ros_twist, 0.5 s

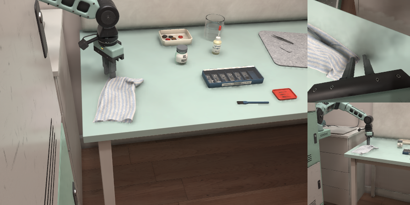R 657 -382 769, 0 0 -100, 86 52 0, 24. Camera -301 -334 1407, 76 -17 -63, -19 -98 3

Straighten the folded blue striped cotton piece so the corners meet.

twist: {linear: {x: 0.001, y: 0.009, z: 0.128}, angular: {x: 0.00, y: 0.00, z: 0.00}}
gripper: {position: 0.045}
